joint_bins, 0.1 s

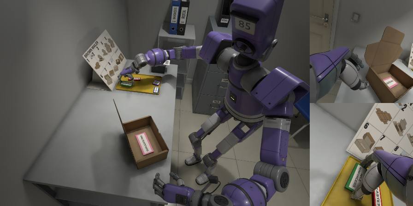R joints 40 63 -12 91 37 -65 47, 516 -512 33, 2 -1 -100, 82 -58 2, 81, tips 15 -1 125, 23 95 125, 6 95 125, -10 41 58. L joints 56 42 -9 80 98 -66 0, 575 237 141, -6 -81 -59, -97 17 -14, 40, tips 15 -19 125, 22 -75 125, 4 -74 125, -13 -75 122. Torso joints 421. Base. Camera 740 446 805, -31 -63 -71, -92 39 4

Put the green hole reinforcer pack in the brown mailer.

131 126 126 140 127 118 132 176 128 128 128 128 128 128 128 128 128 128 129 127 128 128 128 128 128 128 128 108 128 128 128 128 128 128 128 128 128 128 128 128 128 128 128 128
